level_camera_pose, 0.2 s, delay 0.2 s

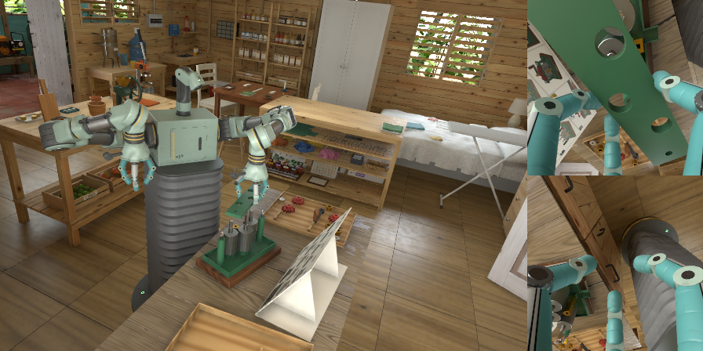R -368 582 1065, 0 100 0, -22 0 98, 46, tips 0 -31 147, 27 16 147, -27 15 146. L 26 640 1125, 0 100 0, -92 0 40, 48, tips 0 51 146, 12 -17 143, -19 -15 143. Base. Camera 910, 5 43 90, 99 -10 0
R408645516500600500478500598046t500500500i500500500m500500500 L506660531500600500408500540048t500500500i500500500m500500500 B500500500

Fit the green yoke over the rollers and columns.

Rm500501500 L503664527499600500424500565033t500457486i501530491m501526492
